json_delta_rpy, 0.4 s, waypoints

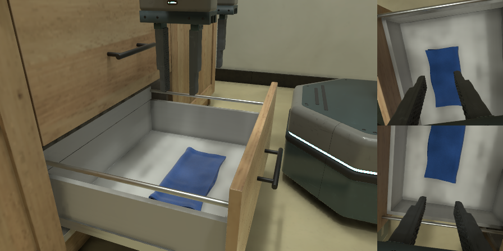R 498 220 390, 0 0 -100, 100 0 0, 49. L 487 449 390, 0 0 -100, 100 0 0, 49. Camera 279 958 558, 32 -85 -42, -94 -35 0

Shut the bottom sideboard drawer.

{"right": {"position": {"x": -0.6, "y": -0.4, "z": 12.0}}, "left": {"position": {"x": 0.0, "y": 0.2, "z": 11.8}}}
